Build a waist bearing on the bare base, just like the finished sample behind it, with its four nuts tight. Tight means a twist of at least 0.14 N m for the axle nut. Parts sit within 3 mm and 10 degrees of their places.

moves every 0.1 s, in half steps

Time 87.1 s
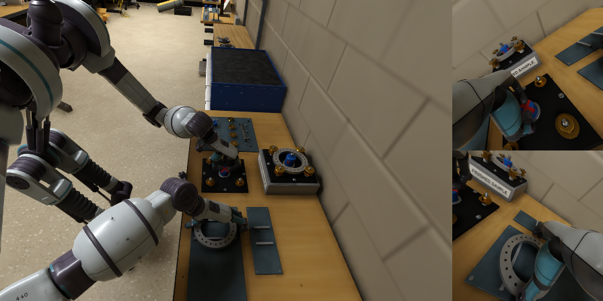C542 R508686352498600500600502505119t521463637i529652637m506653638e402628268 L517684421500600498400500494008t524463633i527425635m508445579e424672505

hold
Ri500502499m500501500 Lt500493498i501506497
Rt500504503i500498502m500497503 Lt500497499i500503499
Rt500506504i500497504m500496504 Lt501500500i500500501
Ri500496504m500495504 Lt500501500i500499500
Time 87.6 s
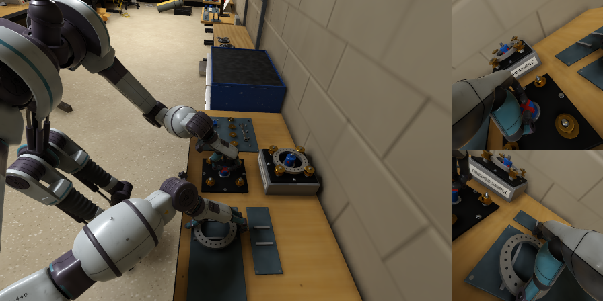C542 R508686352498600500600502505119t521465639i529651639m506651640e402628268 L517684421500600498400500494008t524464633i527425636m508445579e424672505

Ri500495504m500495504
Ri500494505m500495504 Lt500502500i500498499
Ri500494504m500495504 Lt500502500i500498500
Ri501494504m500495504 Lt500506500i499495500
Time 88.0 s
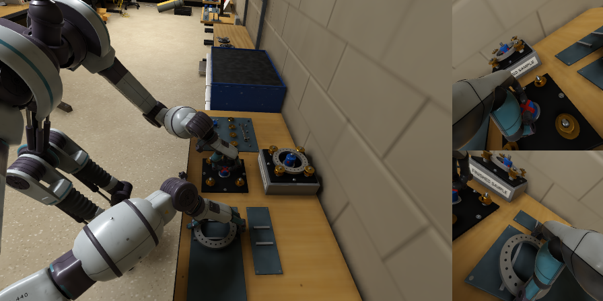C542 R508686352498600500600502505119t521469641i529645644m506645645e402628268 L517685421500600498400500494011t524466633i526423635m508445579e424672505

Ri501494504m500495503
Rt500501500m500495503 Lt500503500m500500502
Rt500503502i500501500m500495503 Lt500499500i500498500m500501503
Rt500504503i500501499m500496503 Lt500496500i500498500m500500507
